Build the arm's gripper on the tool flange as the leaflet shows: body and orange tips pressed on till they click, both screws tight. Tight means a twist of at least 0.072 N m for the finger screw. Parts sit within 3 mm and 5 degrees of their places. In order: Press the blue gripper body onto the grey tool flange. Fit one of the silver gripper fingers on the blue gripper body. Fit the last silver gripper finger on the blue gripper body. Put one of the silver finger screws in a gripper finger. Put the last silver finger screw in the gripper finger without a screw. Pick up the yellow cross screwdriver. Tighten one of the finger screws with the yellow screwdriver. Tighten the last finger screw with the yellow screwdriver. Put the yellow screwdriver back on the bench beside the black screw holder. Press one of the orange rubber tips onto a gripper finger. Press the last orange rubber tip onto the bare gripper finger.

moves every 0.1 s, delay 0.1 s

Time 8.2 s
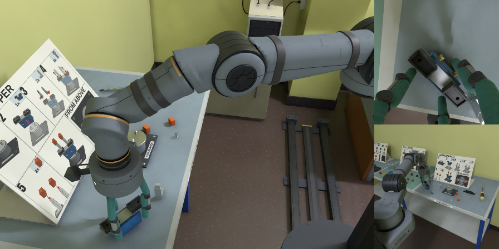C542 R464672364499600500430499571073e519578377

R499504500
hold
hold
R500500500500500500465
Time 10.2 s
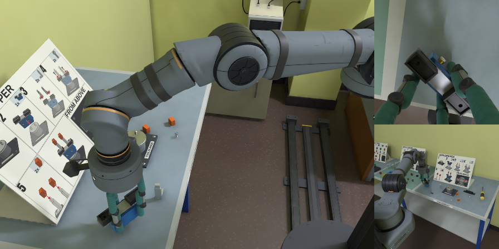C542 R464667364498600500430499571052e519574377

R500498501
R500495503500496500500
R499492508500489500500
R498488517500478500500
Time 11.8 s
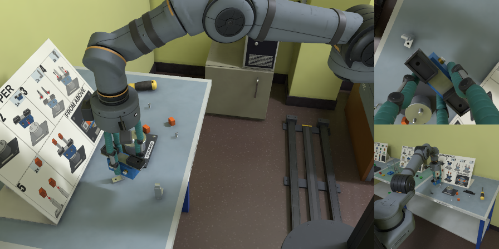C542 R461657398499600501462501408052e517564400

R498500522500454500500
R498499522500454500500
R498498522500454499500
R499497526501454499500
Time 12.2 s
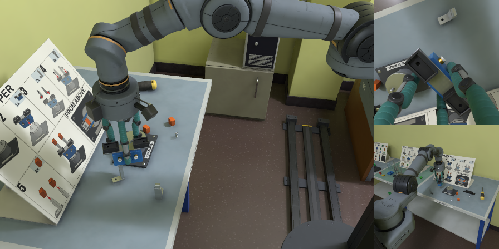C542 R460657407500600501531501405052e517566407

R499497531501454499500
R498495535500454499500
R498496536500456499500
R498500530500463499500
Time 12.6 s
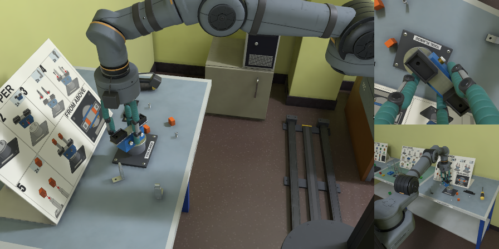C542 R459656421500600501585500447052e517569416

R499504522500472499500
R499506512500483500500
R499505505501493500500
R500503501501498500500
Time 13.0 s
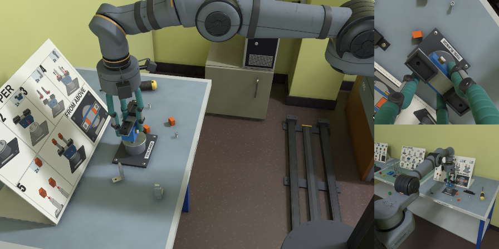C542 R459658429501600501598500480052e516575422

hold
hold
hold
R501500499500499500500
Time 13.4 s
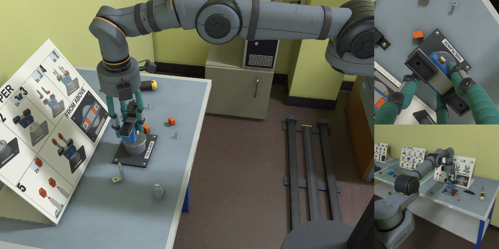C542 R459659429501600502598500481052e516576421

R502502498
R501502499
R501503500
R501503500
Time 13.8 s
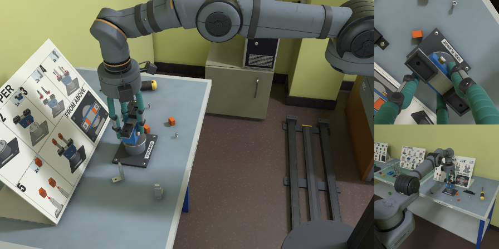C542 R459660429501600502598500481052e516575421

R500503500
R500503500
R500504500
hold
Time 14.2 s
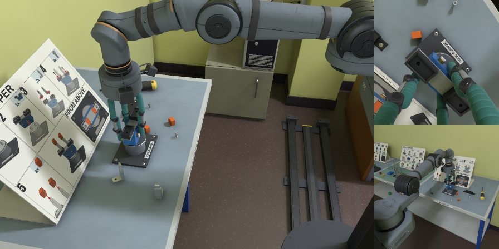C542 R459662429501600502598500481052e516576421

hold
hold
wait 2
R500502500
R500506500
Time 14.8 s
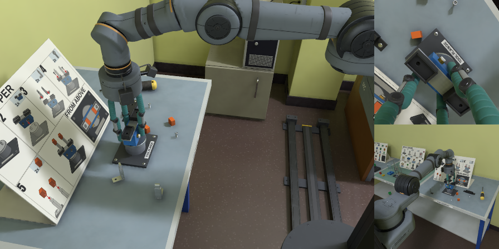C542 R459662429501600502598500481052e516577421

R499508500
R499507501
R499507500
R499506500
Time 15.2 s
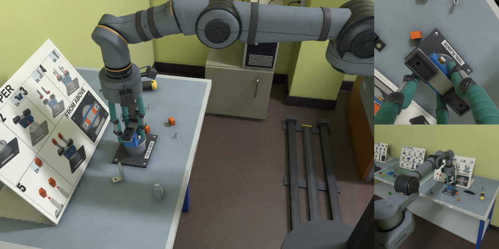C542 R459663429501600502598499481052e516579421

R499502500
R499498500
R499497500
hold
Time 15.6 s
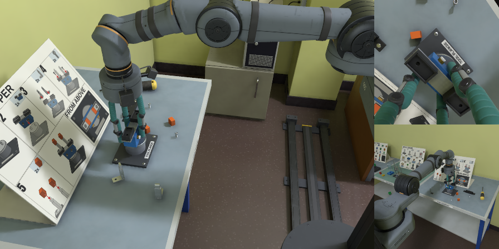C542 R459663429501600502598500481052e516578422

hold
hold
R499499500500499500517
hold
hold
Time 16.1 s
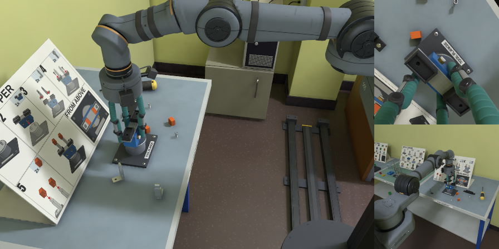C542 R459663429501600502598500481052e516578422

hold
hold
hold
hold
R501500500500500500500
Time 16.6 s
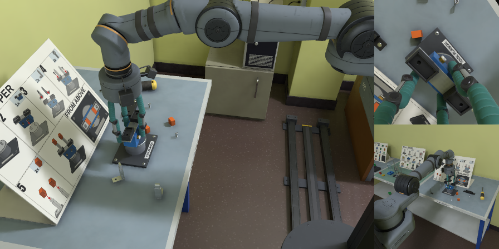C542 R459663429501600502598500482060e516578422

hold
hold
R500499500
R500493500
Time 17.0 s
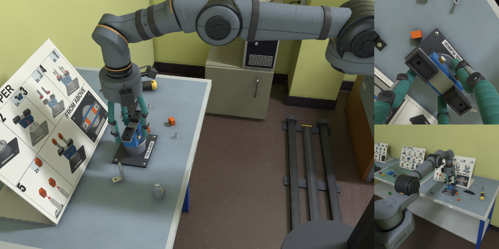C542 R459663429500600502598500482069e516577422

R501485500
R502473498
R503464494
R508467483500499499500
